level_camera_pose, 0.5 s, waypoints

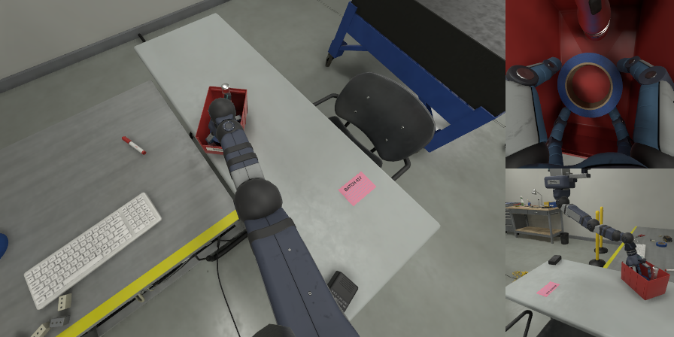R -114 626 415, -13 92 37, 59 37 -71, 109, tips 0 -65 147, 63 0 147, 0 60 147, -63 0 147. Base. Camera 1418, 0 93 38, 100 0 0
R472657354487592537559537429109t500500500i500500500m500500500r500500500 B500500500

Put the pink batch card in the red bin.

R472640354486592538559538429082t500515500i485500500m500486500r515500500
